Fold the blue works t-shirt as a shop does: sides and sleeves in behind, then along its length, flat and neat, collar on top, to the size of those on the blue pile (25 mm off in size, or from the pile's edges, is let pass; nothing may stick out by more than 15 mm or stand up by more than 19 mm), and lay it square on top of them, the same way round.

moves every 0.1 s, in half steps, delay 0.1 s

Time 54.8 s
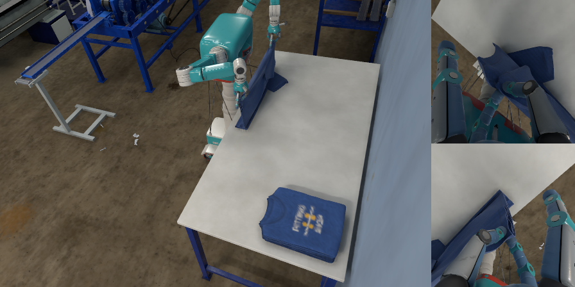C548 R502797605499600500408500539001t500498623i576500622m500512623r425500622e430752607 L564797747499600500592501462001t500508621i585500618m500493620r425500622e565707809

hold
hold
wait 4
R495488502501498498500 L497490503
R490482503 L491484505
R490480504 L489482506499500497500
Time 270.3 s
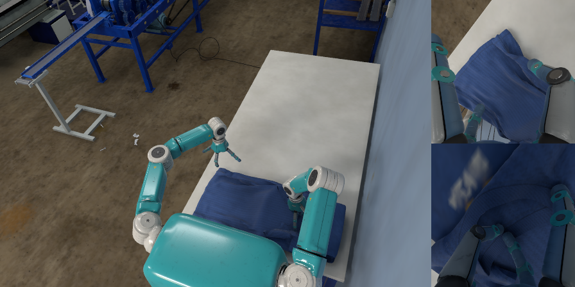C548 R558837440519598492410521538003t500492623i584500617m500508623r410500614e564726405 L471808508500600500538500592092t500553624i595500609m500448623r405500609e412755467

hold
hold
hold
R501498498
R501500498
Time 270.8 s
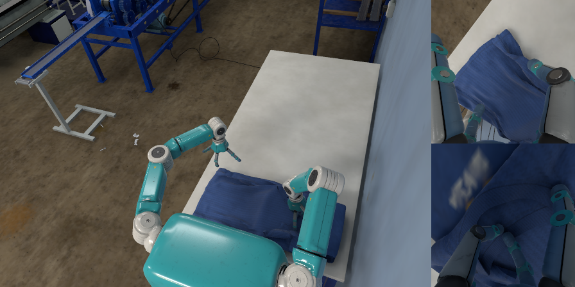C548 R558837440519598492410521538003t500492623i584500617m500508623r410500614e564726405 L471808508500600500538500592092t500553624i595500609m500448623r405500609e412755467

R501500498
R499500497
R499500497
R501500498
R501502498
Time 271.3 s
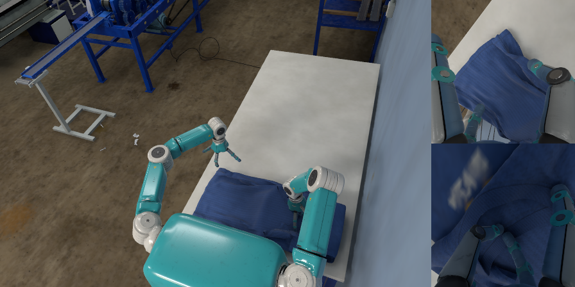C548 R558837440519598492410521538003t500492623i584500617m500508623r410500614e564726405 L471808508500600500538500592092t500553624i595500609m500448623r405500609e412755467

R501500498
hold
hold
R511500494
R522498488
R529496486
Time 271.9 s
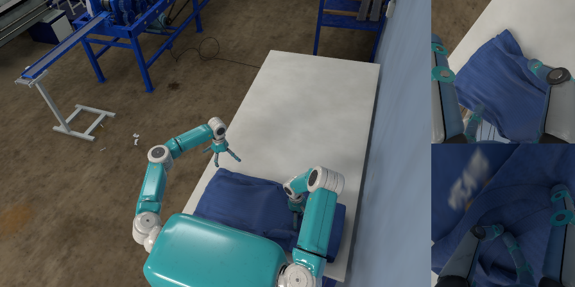C548 R559837440519598492410521538002t500492623i584500617m500508622r410500614e564726405 L471808508500600500538500592092t500553624i595500609m500448623r405500609e412755467

R529496486
R528496485
R528496485
R527496487
R527494487
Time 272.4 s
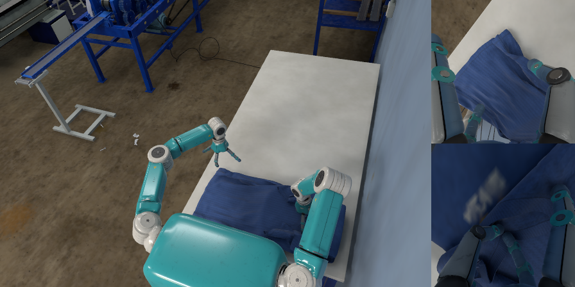C548 R566837437519598492410521538002t500492623i584500617m500508623r410500614e569725402 L471808508500600500538500592092t500553624i595500609m500448623r405500609e412755467

R527496487
R529496488
R528496485
R525496486
R516496492
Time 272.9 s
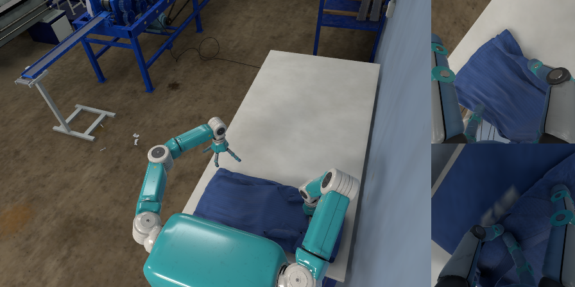C548 R574836434519598492410520538003t500492623i584500617m500508623r410500614e574724399 L471808508500600500538500592092t500553624i595500609m500448623r405500609e412755467

R506498496
hold
hold
hold
hold
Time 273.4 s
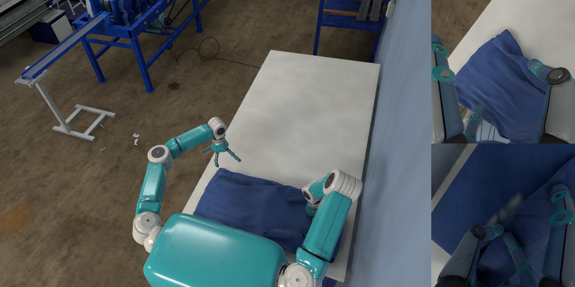C548 R576836433519598492410521538003t500492623i584500617m500508623r410500614e575723398 L471808508500600500538500592092t500553624i595500609m500448623r405500609e412755467

hold
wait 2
R491474501e512492487
R481456505e522486479
R460466514e512500492
R442490521e497520512
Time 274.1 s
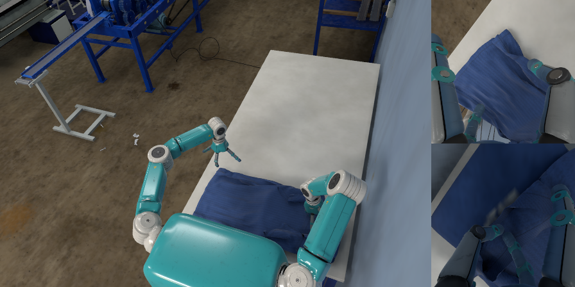C548 R573831434519598493410521538003t500492623i584500617m500508623r410500614e578722396 L471807508500600500538500592092t500553624i595500609m500448623r405500609e412755467

R516500493e501496498
Re504484491
hold
L499496497
hold
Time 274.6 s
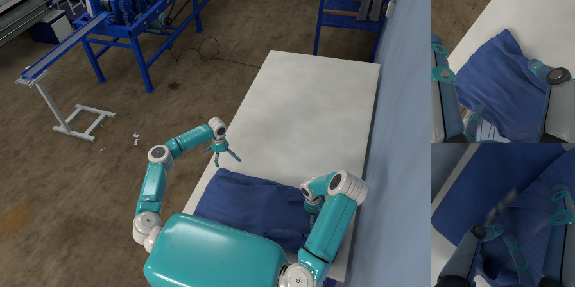C548 R574831434519598492410520538003t500492623i584500617m500508623r410500614e578721395 L471807508500600500538500592092t500553624i595500609m500448623r405500609e412755467

hold
hold
hold
hold
hold
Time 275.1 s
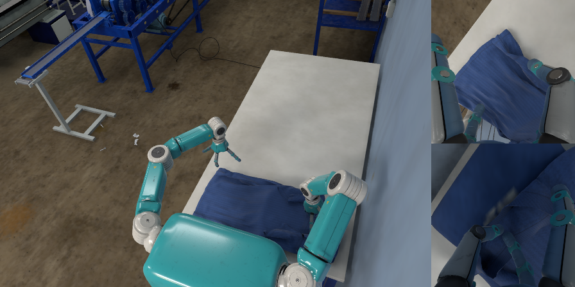C548 R574831434519598492410521538003t500492623i584500617m500508623r410500614e578721395 L471807508500600500538500592092t500553624i595500609m500448623r405500609e412755467

R498498499
R496500500e507508499
R494502500e512514498
R496504498e509512499
R496502500e506510500
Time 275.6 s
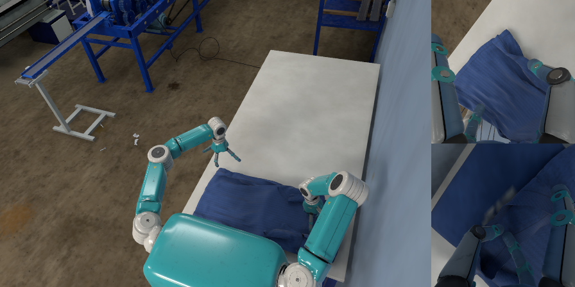C548 R573832434519598492410521538003t500492623i584500617m500508623r410500614e579723395 L471808508500600500538500592092t500553624i595500609m500448623r405500609e412755467

R496502500e509512499
R496502500e509512499
R496502500e509512499
R496502500e509512499
R496502500e509512499
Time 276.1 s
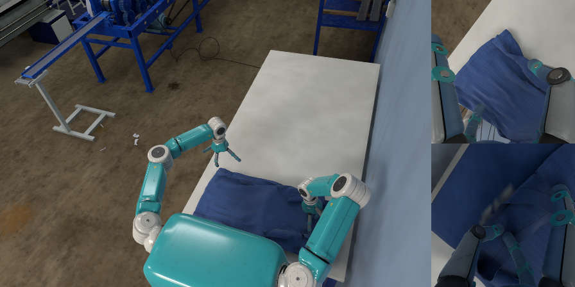C548 R572833435519598492410521538003t500492623i584500617m500508623r410500614e581726395 L471807508500600500538500592092t500553624i595500609m500448623r405500609e412755467

R496502500e509512499
R496502500e507510499
R496502498e504510502
R494502500e501508503
R494502500
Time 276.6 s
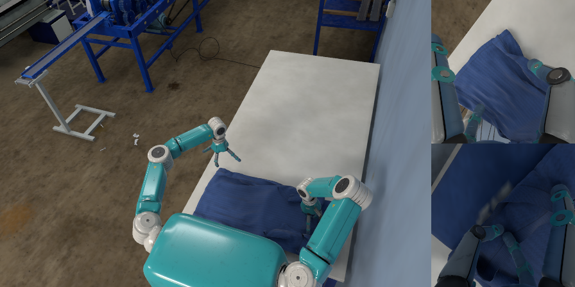C548 R571834435519598492410521538003t500492623i584500617m500508623r410500614e583729395 L471807508500600500538500592092t500553624i595500609m500448623r405500609e412755467

R496502500
R496502500
R496502498
R496502498
R496502500
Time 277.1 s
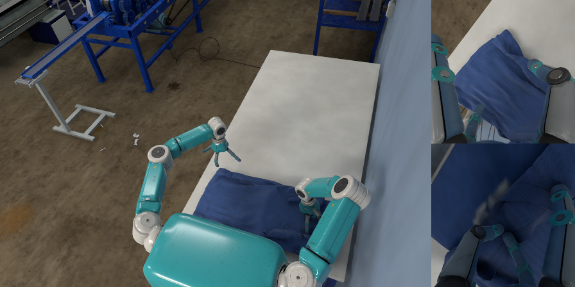C548 R570836435519598492410521538003t500492623i584500617m500508623r410500614e583730396 L471807508500600500538500592092t500553624i595500609m500448623r405500609e412755467

R496504500
R496504500
R496502500
R496502500
R496502500
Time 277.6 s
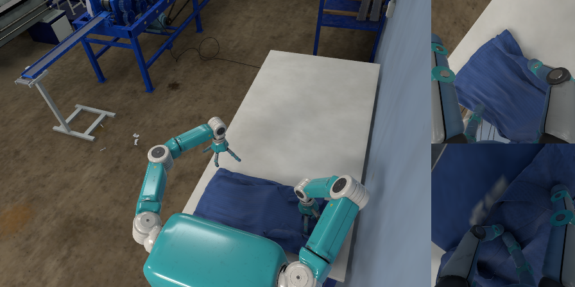C548 R569837436519598492410521538002t500492623i584500617m500507622r410500614e582731397 L471807508500600500538500592092t500553624i595500609m500448623r405500609e412755467

R496502500
R494502500
R494502500
R501496498
hold
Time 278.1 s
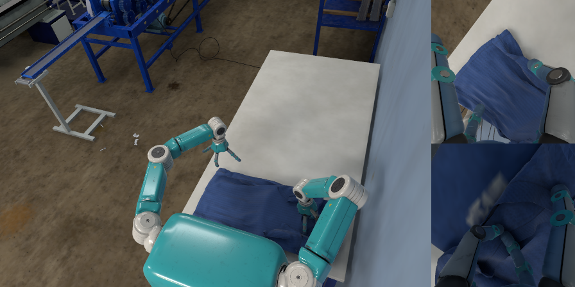C548 R568838436519598492410521538000t500492623i584500617m500505621r410500614e581732398 L471807508500600500538500592092t500553624i595500609m500448623r405500609e412755467

R501498498
hold
hold
hold
hold
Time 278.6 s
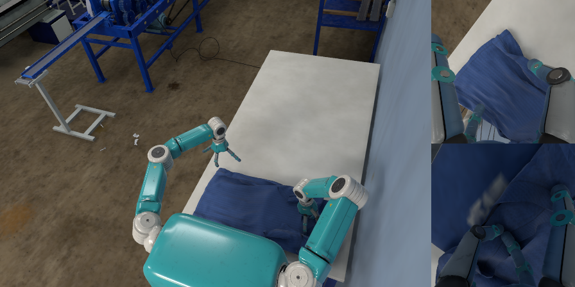C548 R568838436519598492410521538001t500492623i584500617m500506621r410500614e581731397 L471807508500600500538500592092t500553624i595500609m500448623r405500609e412755467

R507500494
R515502491498502499500
R522502488
R526502485e523510486
R528502483e526512483
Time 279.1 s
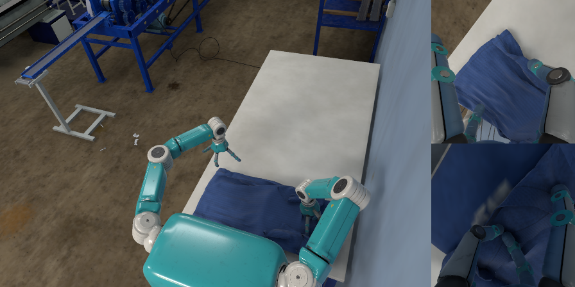C548 R571838435519598492410521538001t500492623i584500617m500507622r410500614e583731396 L471807508500600500538500592092t500553624i595500609m500448623r405500609e412755467

R528504483499500497500e524512484
R528504483e524514484
R528504483e521512485
R531504482e522512483
R530504484497500497500e522514483
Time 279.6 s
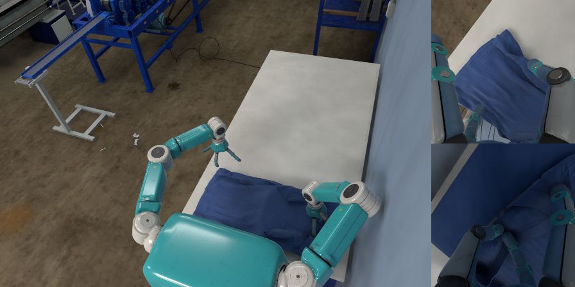C548 R578838432520598492410521538002t500492623i584500617m500507622r410500614e589733391 L471807508500600500538500592092t500553624i595500609m500448623r405500609e412755467

R530504484e523514481
R536504480e524512478
R543506474e525512476
R508502490501500503500
hold
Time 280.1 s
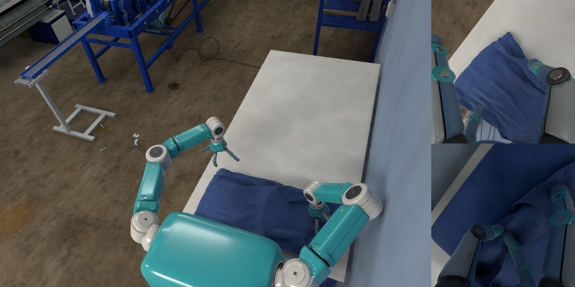C548 R580837432522597491410524536002t500492623i584500617m500508622r410500614e593735388 L469808509501600499538501592092t500553624i595500609m500448623r405500609e412755467

hold
hold
hold
R509502493501500503500
Re491492507
hold
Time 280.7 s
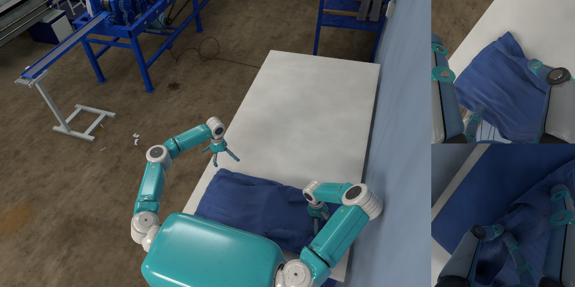C548 R579837432522597492409523536003t500492623i584500617m500508623r410500614e592735389 L469808509500600499538500592092t500553624i595500609m500448623r405500609e412755467

Re489486506
R510498497
hold
hold
hold
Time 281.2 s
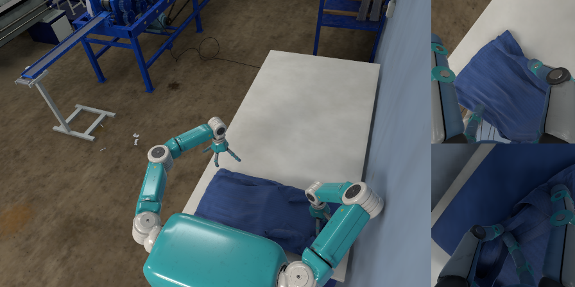C548 R580837431521597492410523536003t500492623i584500617m500508623r410500614e590732390 L471807508500600500538500592092t500553624i595500609m500448623r405500609e412755467

R501498498
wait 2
R491472507495502487500t500492500i512500491m500509500r496500497e489500511
R481448514490504477500t500483500m500520500e472486521
R469434518492504482500t500478500m500524500
R460428518m500517500r497500497
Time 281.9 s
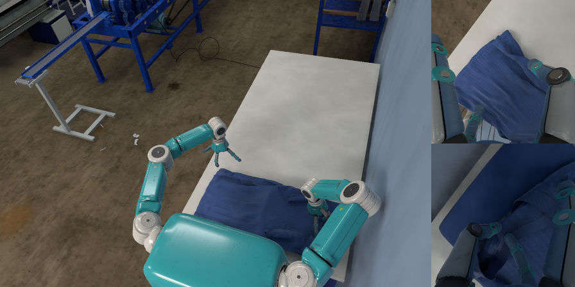C548 R579832433529595488412532536017t500484623i592500612m500515623r408500613e588731392 L471807508500600500538500592092t500553624i595500609m500448623r405500609e412755467

R458426518r497500497
R458428518m500503500r497500497
R458428519499498497500
R458426519
R460428518
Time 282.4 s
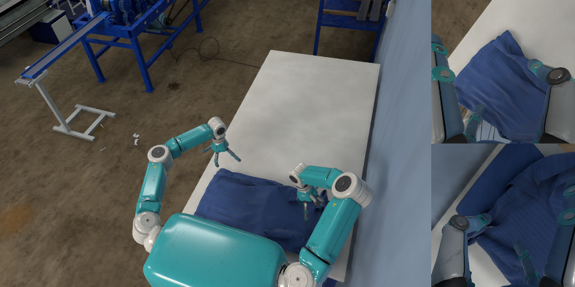C548 R568812438533593486414536536050t500468623i596500608m500532623r407500612e580721393 L471807508500600500538500592092t500553624i595500609m500448623r405500609e412755467

R460428518499502497500
R458428519e459466505
R460432518e460466503
R477456510
R493484501
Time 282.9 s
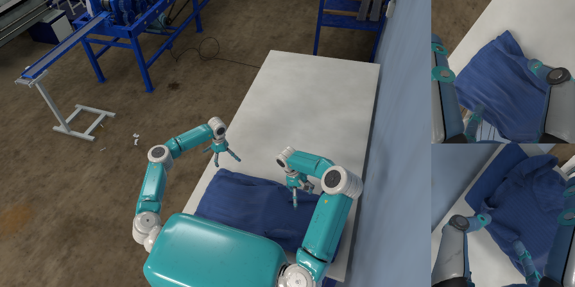C548 R557793444534593486415537536050t500468623i596500608m500532623r407500612e571712394 L471807508500600500538500592092t500553624i595500609m500448623r405500609e412755467

hold
hold
R494508509499486502500 L499508502503500499500t500496500i501500499m500503500r499500499
R492516520500472506500t500504499i499500501m500494499r497500497 L500520504505500498500t500488500m500511500
R491520527498468510500t500501500i501500500m500499500r496500497 L500526504505500498500m500511500
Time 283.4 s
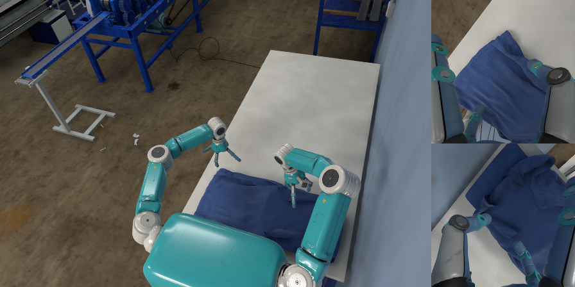C548 R555792445534593487413537533050t500468623i596500608m500532623r407500612e570712395 L471808509500600500538500592091t500552624i595500610m500448623r405500609e412755467

R491520527498468510500t500506499i499500501m500493499r497500497 L500526506505500498500t500492500m500511500
R488520523499468508500t500499501i501500500m500502501r497500497 L500524506505500498500t500496500m500512500
R488520523499468508500m500502501r498500498 L500522504505500498500t500491500m500512500
R490520524499468508500 L500524504505500498500t500488499m500511499
R492520525499468508500t500499500 L502526505505500498500t500491499m500506499
